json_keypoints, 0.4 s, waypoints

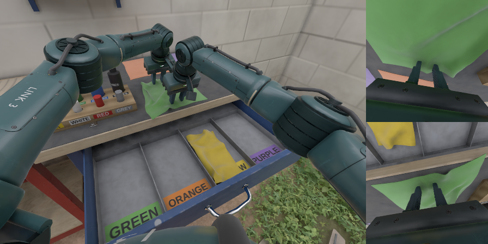R 580 165 858, 30 28 -91, -69 72 0, 30. L 705 288 858, 30 28 -91, -69 73 0, 29. Base. Head 14 41. Camera 110 21 1175, 73 19 -66, 25 -97 0
{"right": {"points": [544.2, 131.3, 967.8, 597.0, 147.3, 858.3, 562.6, 183.3, 858.4]}, "left": {"points": [669.0, 254.1, 967.8, 687.7, 305.7, 858.3, 721.4, 270.2, 858.3]}, "base": [0.0, 0.0, 0.000], "head": [0.251, 0.721]}

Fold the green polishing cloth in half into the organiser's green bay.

{"right": {"points": [544.4, 131.3, 965.8, 595.3, 149.3, 856.3, 564.8, 181.3, 856.3]}, "left": {"points": [669.1, 254.3, 965.8, 689.3, 304.0, 856.3, 719.5, 272.7, 856.3]}}
